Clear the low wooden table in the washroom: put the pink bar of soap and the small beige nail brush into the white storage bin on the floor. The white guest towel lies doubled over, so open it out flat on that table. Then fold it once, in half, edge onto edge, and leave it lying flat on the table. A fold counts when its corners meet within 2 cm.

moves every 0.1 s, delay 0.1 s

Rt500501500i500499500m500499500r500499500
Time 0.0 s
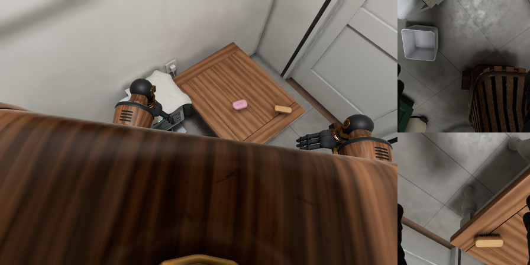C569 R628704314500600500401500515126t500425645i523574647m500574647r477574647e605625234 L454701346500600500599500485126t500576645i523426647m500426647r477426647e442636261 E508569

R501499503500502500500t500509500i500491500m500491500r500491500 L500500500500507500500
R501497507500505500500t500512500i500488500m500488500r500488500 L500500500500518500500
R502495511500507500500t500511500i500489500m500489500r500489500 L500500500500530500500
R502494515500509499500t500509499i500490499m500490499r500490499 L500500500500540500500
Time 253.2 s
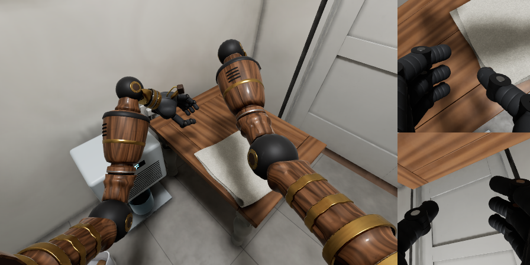C546 R557611415553580527467490594053t500464645i523534647m500534647r477534646e540583316 L494614389572563528511530405028t500524645i523478647m500478647r477479646e449622298 E503546

L490457507
L490458508502499499500
L491461507503498499500
L491464506503498499500t500501500
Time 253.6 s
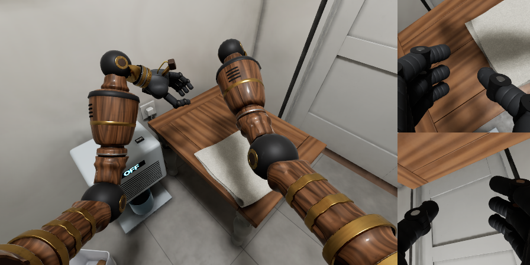C546 R557611415553580527467490594053t500464645i523534647m500534647r477534646e540583316 L490596392572561532514533407029t500524645i523478647m500478647r477477647e445614306 E503546

L492468505502498499500
L493472505502498499500
L494478504502498499500
L496483503502499499500
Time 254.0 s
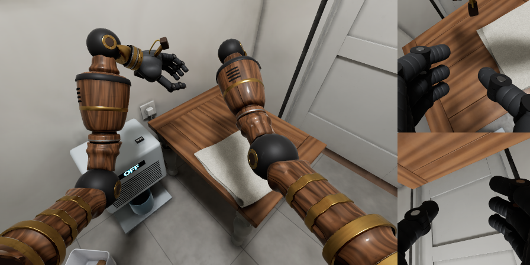C546 R557611415553580527467490594053t500464645i523534647m500534647r477534646e540583316 L486582395572559537517536408029t500525645i523478647m500477647r477477647e442608311 E503546

L498490501
hold
hold
hold
R500500500 L500501500
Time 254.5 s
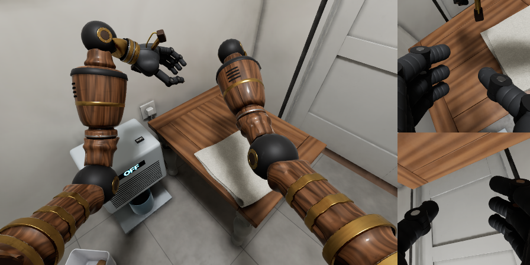C546 R557611415553580528467490594053t500464645i523534647m500534647r477534646e540583316 L485579395572558538518537409030t500525645i523478647m500477647r477477647e441606313 E503546

R500505500e500506500 L500505500e500507499
R500511499e500513500 L500511500e500513500
R500517500e500519500 L500517500e500519500
R500521500e501521500 L500521500e500522499
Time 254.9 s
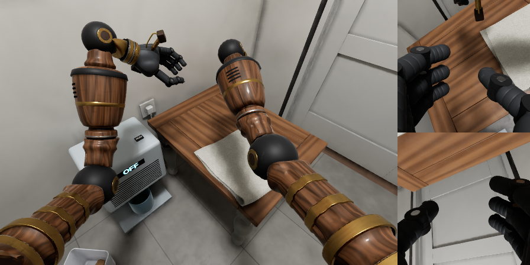C546 R557611415553580527467490594053t500464645i523534647m500534647r477534646e540583316 L485579396572558538518537409030t500525645i523478647m500477647r477477647e441606313 E503546

R500526500e501523499 L500526499e500525497
R500525500e501523499 L500525500e500524497
R500521500e501522500 L500521500e500522499
R500521499e500522500 L500520500e500522499
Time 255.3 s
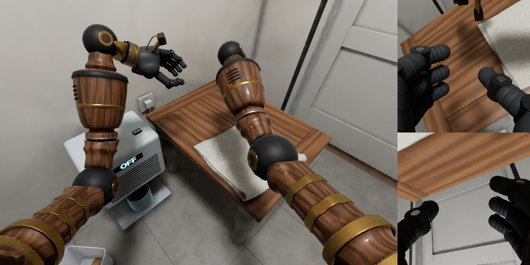C546 R557613415553580528467490594053t500464645i523534647m500534647r477534646e540583316 L485581395572558538518537409030t500525645i523478647m500477647r477477647e441605312 E503546

R500521499e500521500 L500521499e500522499
R500519500e500520500 L500519500e500521499
R500518500e501520500 L500518500e500520500
R500519500e501520500 L500519500e500521500
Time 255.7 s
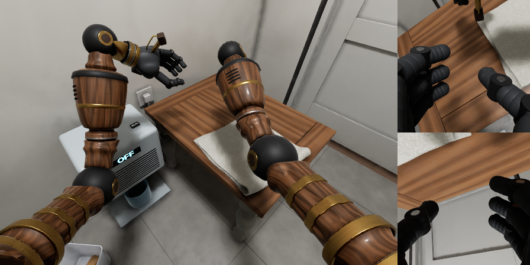C546 R557612415553580528467490594053t500464645i523534647m500534647r477534646e540583316 L485580395572558538518537409030t500525645i523478647m500477647r477477647e441605312 E503546

R500521500e501521500 L500521500e500522499
R500521500e501522500 L500521500e500522499
R500520499e500522500 L500520499e500522499
R500520499e500521500 L500519499e500521499
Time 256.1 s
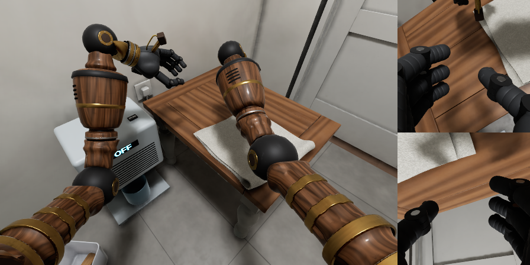C546 R557612415553580528467490594053t500464645i523534647m500534647r477534646e540583316 L485581395572558538518537409030t500525645i523478647m500477647r477477647e441605312 E503546

R500519500e501520500 L500519500e500520499
R500518500e501519501 L500518500e500520500
R500514500e500518501 L500514500e500518502
R500507500e500511501 L500507500e500511502
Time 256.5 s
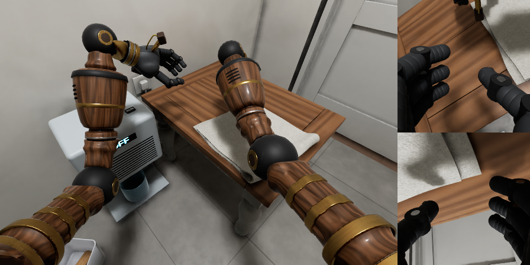C546 R557612415553580527467490594053t500464645i523534647m500534647r477534646e540583316 L485580395572558538518537409030t500525645i523478647m500477647r477477647e441605312 E503546

R500501500
L500499499501500500500
hold
hold
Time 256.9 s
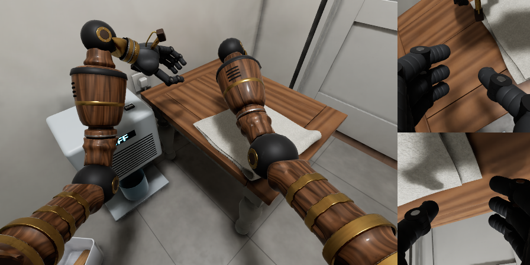C546 R557610415553580528467490594053t500464645i523534647m500534647r477534646e540583316 L485578395572558538518538409030t500525645i523478647m500477647r477477647e441606313 E503546

hold
R500506499500499500500 L500500500
R501512498
R501513499500499500500
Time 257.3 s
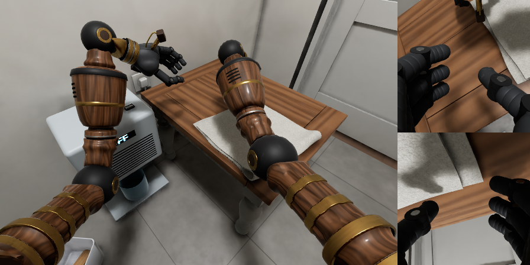C546 R557613414553580528466490594053t500464645i523534647m500534647r477534646e540584316 L485579395572558538518538409030t500525645i523478647m500477647r477477647e441606313 E503546

R500510500
R500506500
R500504499
Rt500501500
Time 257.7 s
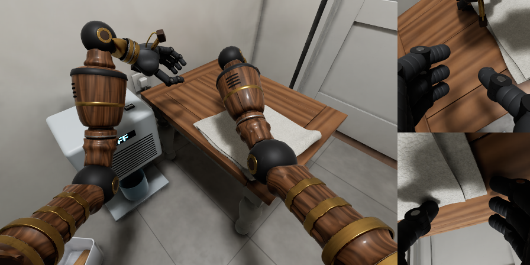C546 R557616414553580528466490593053t500464645i523534647m500534647r477534646e540586315 L485579395572558538518538409030t500525645i523478647m500477647r477477647e441606313 E503546

hold
Ri500499500
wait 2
R499502500t500504500i500498500m500498500r500498500
R499502501500501501500t500509498i500495499m500495499r500495499
Rt500516497i500492499m500492499r500492499
R499502501501501500500t500517496i500490499m500491499r500491499
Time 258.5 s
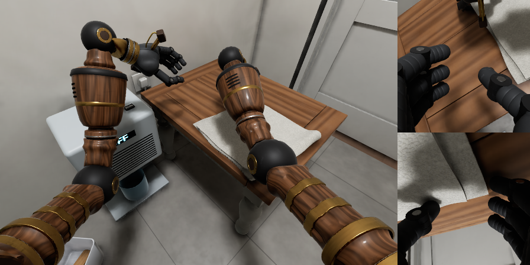C546 R557616414553580528466489594049t500466645i523533646m500533647r477533646e540586315 L485579396572558538518538409030t500525645i523478647m500477647r477477647e441606313 E503546

R499501501501502500500t500516496i500490499m500491499r500491499
R499501501t500510498i500491499m500493499r500493499
R499501501500502500500t500503501
R499501501500502500500i500495500r500498500
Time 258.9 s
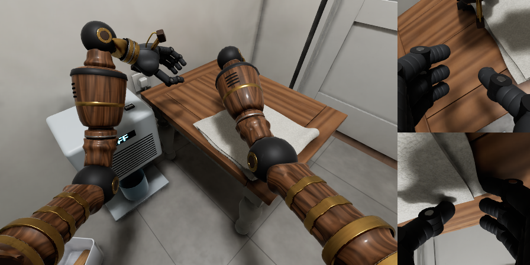C546 R556616415553580528468488594022t500483641i523526646m500523645r477523645e540585316 L485579395572558538518538409030t500525645i523478647m500477647r477477647e441606313 E503546

R499501501501502500500t500496502i500497500m500500501r500500501
R499501501501502500500t500494502i500499501m500502501r500502501
R499501501501503500500t500492502i500501501m500503501r500503501
R499501501t500494502i500500501m500501501r500501501
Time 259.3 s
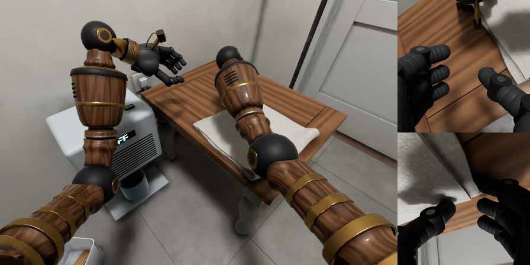C546 R556616416554580527471487595021t500482643i523523645m500521645r477522645e540583316 L485579396572558538518538409030t500525645i523478647m500477647r477477647e441606313 E503546

R499501501501503501500t500495502r500500501
R499502501501503501500t500499501i500499501m500498500r500497500
R499501501501503500500t500503500r500498500
R499501501501503500500t500511497i500496500m500494499r500495499
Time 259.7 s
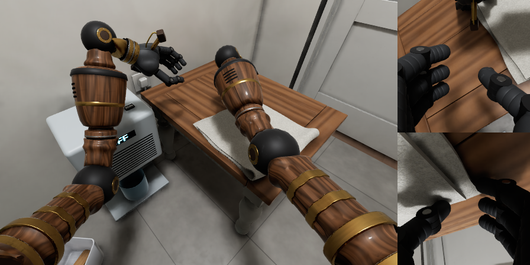C546 R555616416554580526476485596028t500477644i523521646m500523647r477523647e540580317 L485579396572558538518538409030t500525645i523478647m500477647r477477647e441606313 E503546

Rt500513496i500495499m500493498r500494498
hold
Rt500505499m500497499r500497499
Rt500499501i500497500m500500501r500500501
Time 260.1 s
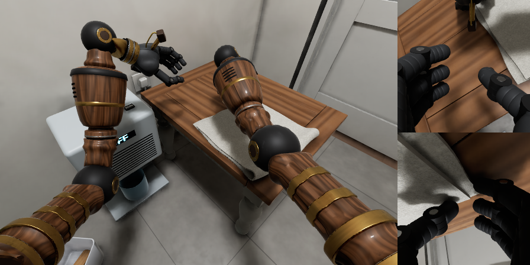C546 R555616416555579526479484596012t500487642i523519646m500516645r477517645e540578318 L485579396572558538518538409030t500525645i523478647m500477647r477477647e441606313 E503546

Rt500497502i500498500
Rt500495502i500499500m500501501r500501501
R500498500t500496502
R500493499
R500485497t500497501
R500480495t500493502i500503501m500504501r500503501
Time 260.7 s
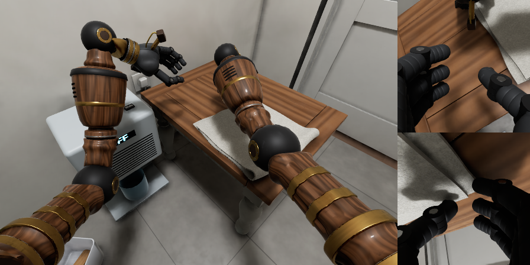C546 R555614416555580525479484596015t500484644i523518646m500517646r477517646e540578318 L485579395572558538518538409030t500525645i523478647m500477647r477477647e441606313 E503546

R500477493t500494501
R501478492
R501486495r500502500
R500495498
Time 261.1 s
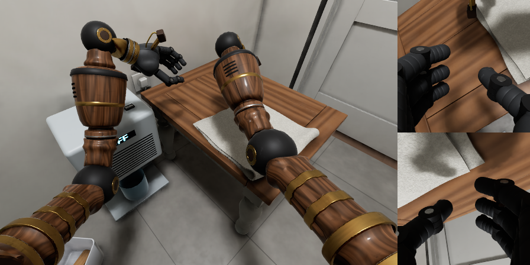C546 R555606414555580526478484596023t500479645i523520647m500520647r477520647e539581317 L485579395572558538518538409030t500525645i523478647m500477647r477477647e441606313 E503546

hold
R500499500
hold
hold
R501499500
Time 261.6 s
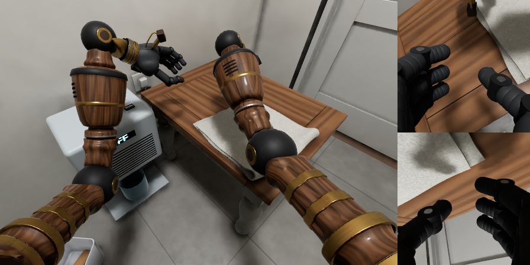C546 R555605413555579525478484596025t500478645i523520647m500520647r477521646e539580317 L485579395572558538518538409030t500525645i523478647m500477647r477477647e441606313 E503546

hold
hold
R500499500
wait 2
R501502500499498500500t500497500i500503500m500503500r500502500
R501504500499497499500t500496500i500504500m500504500r500504500
R501505500499496499500t500495500i500505500m500505500r500505500
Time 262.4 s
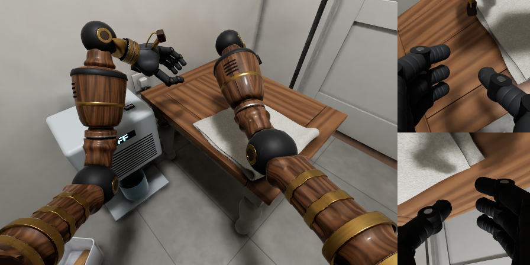C546 R556605413555580526477485596025t500478645i523521647m500521647r477521646e539581317 L485579395572558538518538409030t500525645i523478647m500477647r477477647e441606313 E503546

R501504500499496499500
R502505500499497499500t500495500i500505500m500505500r500504500
R502504501499497499500r500503500
R502504501499496499500t500494500i500505500m500505500r500505500
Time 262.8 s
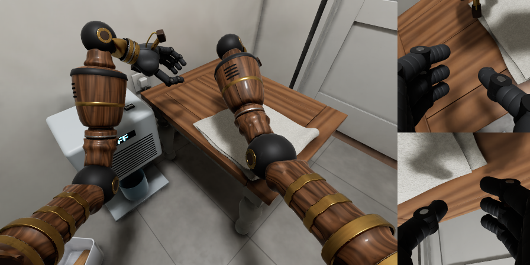C546 R556607413555579527472487595035t500473645i523526647m500526647r477526647e539583316 L485579395572558538518538409030t500525645i523478647m500477647r477477647e441606313 E503546

R502504500499496499500t500496500
R502505500499496499500t500494500i500505500m500505500r500505500
R502505501499496499500t500496500
R502504501499496499500t500494500i500505500m500505500r500505500
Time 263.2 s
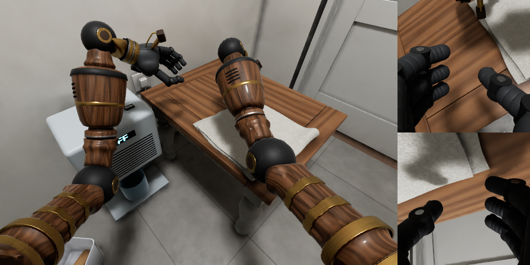C546 R557609414554579529467488594044t500468645i523530647m500530647r477530647e539586315 L485579395572558538518538409030t500525645i523478647m500477647r477477647e441606313 E503546

R501505500499497499500t500496500
R500509500500498499500t500495500i500505500m500505500r500505500
R500512500t500497500
R500511500
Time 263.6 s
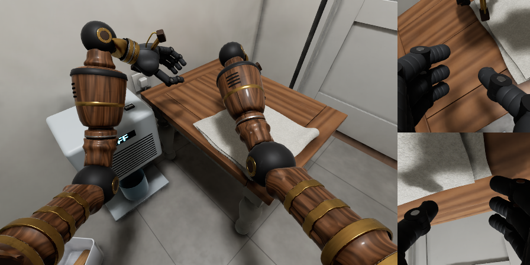C546 R558612414554578531462490592055t500463645i523535647m500535647r477535647e540588314 L485579395572558538518538409030t500525645i523478647m500477647r477477647e441606313 E503546

R500508500i500501500m500501500
R500505499
R500503499
hold
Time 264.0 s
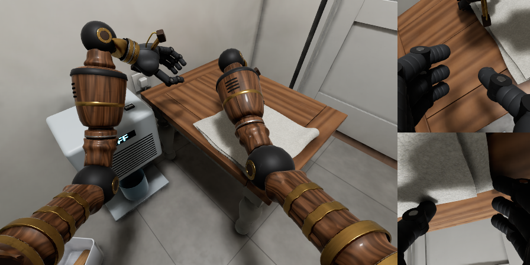C546 R558616414554578531461490592058t500461645i523537647m500537647r477537647e540590313 L485579395572558538518538409030t500525645i523478647m500477647r477477647e441606313 E503546

Rt500499500
hold
R500501500
Rt500501500
R500501500500501501500t500505500i500497500m500497500r500497500
R499501501t500512498i500494499m500494499r500494499
R499501502501502500500t500521495i500489498m500489498r500489498
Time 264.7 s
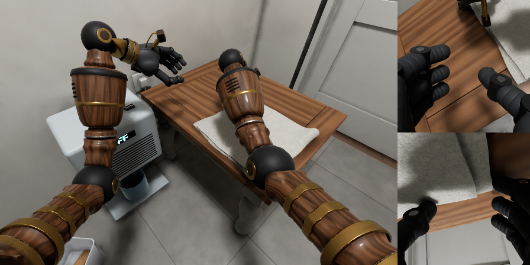C546 R558616414554578531462490592056t500463645i523537647m500536647r477536647e540589314 L485579396572558538518538409030t500525645i523478647m500477647r477477647e441606313 E503546

R499501502t500529491i500483497m500484497r500484497
R499501501501501501500t500522493
R499501501501502501500t500512497r500491499
R499500501501502500500t500499501i500497500m500499500r500499500
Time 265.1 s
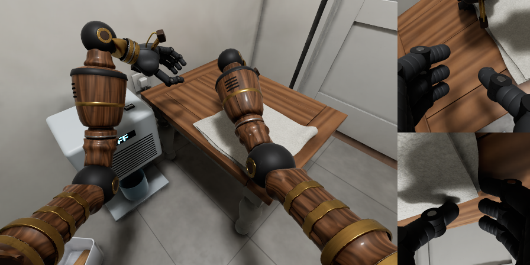C546 R557616415554578531464488593016t500488638i523523644m500521644r477521644e540588314 L485579395572558538518538409030t500525645i523478647m500477647r477477647e441606313 E503546

R499500501501502500500t500488505i500502502m500504502r500505502
R499500501501502501500t500482507i500506503m500508503r500508503
R499500501501502501500t500486505i500505502m500505502r500505502
R499501501501502500500t500491503i500505502
